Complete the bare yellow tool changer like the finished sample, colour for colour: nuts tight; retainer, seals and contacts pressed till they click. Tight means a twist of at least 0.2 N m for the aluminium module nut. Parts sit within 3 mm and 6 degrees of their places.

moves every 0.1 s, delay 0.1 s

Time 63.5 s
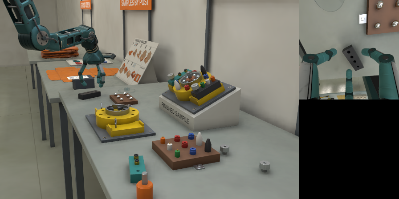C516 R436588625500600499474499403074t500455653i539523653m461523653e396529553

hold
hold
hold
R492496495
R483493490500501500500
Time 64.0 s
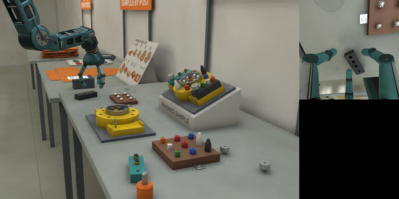C516 R436589625500600500474500403074t500455653i539523653m461523653e396529553

R476492486
R475494485500501501500
R483502490500501501500
R493509496
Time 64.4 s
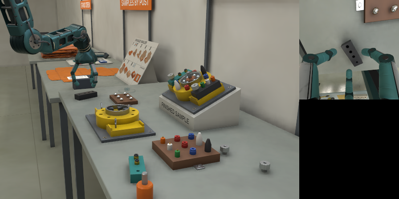C516 R427586620500600500473500404074t500455653i539523653m461523653e390532546

R499508499
hold
R500501501
hold
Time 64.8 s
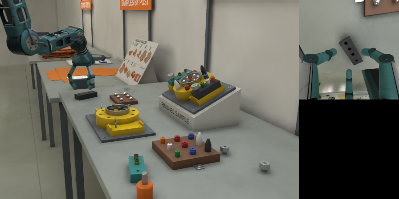C516 R426588619500600500472500404074t500455653i539523653m461523653e389532544

hold
hold
hold
R500510500
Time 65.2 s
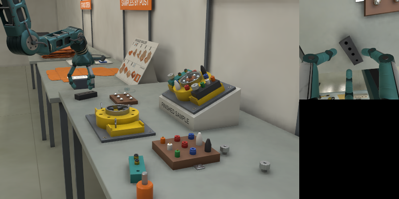C516 R425588619500600500472500404074t500455653i539523653m461523653e389532544

R500519499
R499520499
R499516500t500503500i497498500m503498500
R500509500t500509500i493496500m507496500
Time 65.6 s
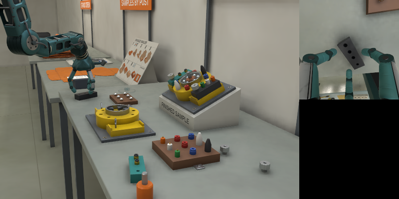C516 R425594619500600500472500404074t500455653i539523653m461523653e389532544

R500503500t500513500i489494500m511494500
Rt500513500i489494500m511494500
Rt500504499i495497499m505497499
R500500500t500508497i489494496m511494496
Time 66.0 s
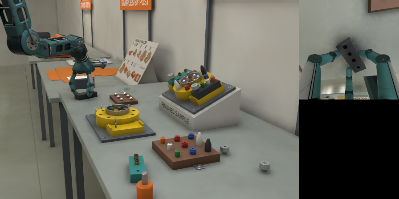C516 R425597619500600500472500404053t500467653i531518653m470518653e389532544

Rt500514494i480488491m518490492
Rt500517493i476486489m521488490
Rt500516494m519489491
Rt500512495
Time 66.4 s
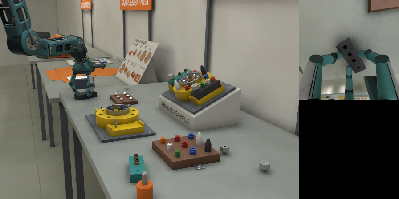C516 R425597619500600500472500404043t500473650i531518652m477514650e389532544

Rm514492493
Rt500509496i475486490m513493494
Rt500508497i476486491m512493495
R500498500t500507497i477487491m511494495
R500489500
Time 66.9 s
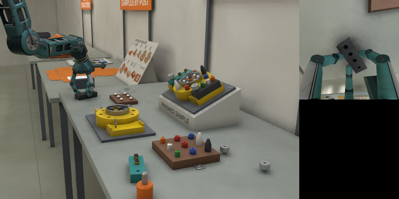C516 R425597619500600500472500404040t500475650i532518653m479512649e389532544

R500479499
R500467499t500506498i478487492m510494496
R500458500m509495496
R500458500
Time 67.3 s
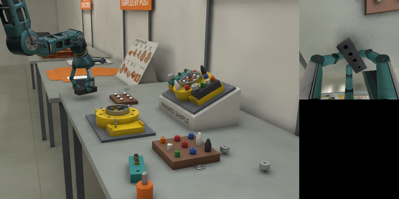C516 R425588619500600500472500404040t500475650i532518653m479512649e388532544

R500465500i479488492
R500475501
R500483501
R500491500
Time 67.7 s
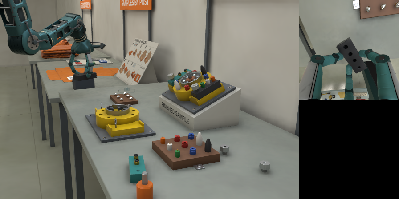C516 R425573619500600500472500404040t500475650i532518653m479512649e389532546

hold
hold
Rt500505498i480488492m508496496
B500500495
B500500485
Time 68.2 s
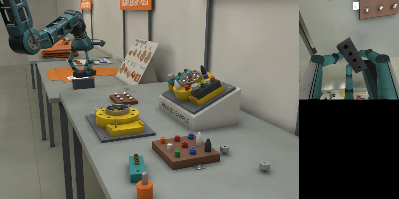C516 R425571619500600500472500404040t500475650i532518653m479512649e390532546

B500500474
B500500464
R501499499 B500500454
B500500445
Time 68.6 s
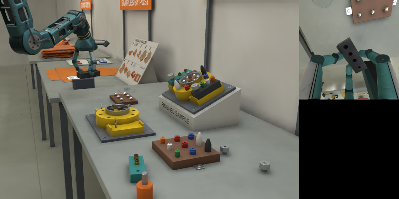C516 R432571614500600500466500406041t500475650i532518653m479512649e391532544

R501499499500501500500 B500500438
B500500433
B500500427
B500500423
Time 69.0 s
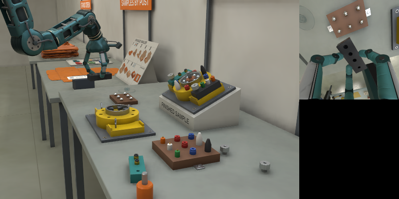C516 R447571599500600500449500414041t500475650i532518653m479512649e394532538

B500500421
B500500420
B500500420
B500500423
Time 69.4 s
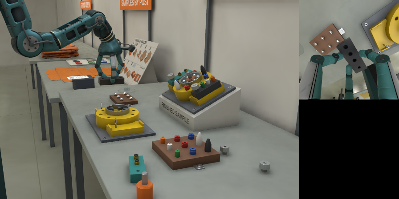C516 R463571576500600500430500429041t500475650i532518653m479512649e397532530

B500500426
B500500431
B500500437
Rt500506498i479488492m509495496 B500500444
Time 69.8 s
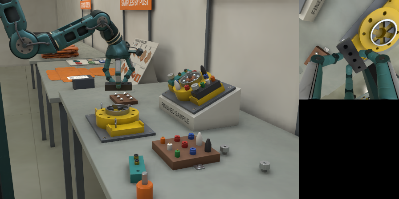C516 R472571552500600500416500446041t500475650i532518653m479512649e397532521

B500500452
B500500461
R500500501 B500500471
Rt500505498i480488492m508495497 B500500481
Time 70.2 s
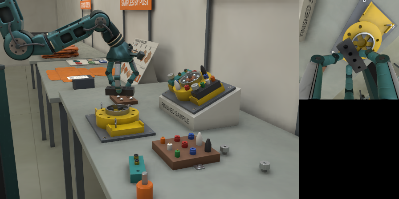C516 R475571535500600500409500459040t500475650i532518653m479512649e397532516

B501500492
R500499501 B507500491
B520500479
B535499462
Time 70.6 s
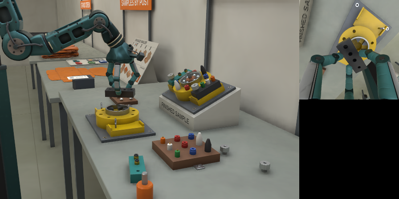C516 R476571530500600500407500463040t500475650i532518653m479512649e397532514

B547498448
R504502493 B555497440
B558497436
B556497438
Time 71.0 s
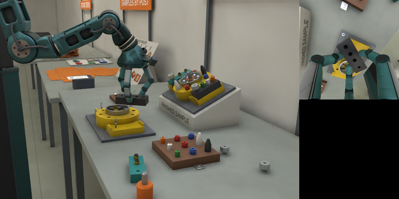C516 R490571501500600500403500477040t500475650i532518653m479512649e409532496

Ri481489493m507496497 B551497445
B541498456
B527499472
R499499503 B512500488
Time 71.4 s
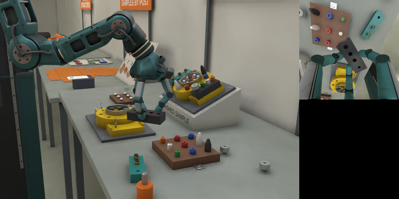C516 R500571463500600501400500494041t500475650i532518653m479512649e420532473

R499498506
hold
hold
R500500499499499500500
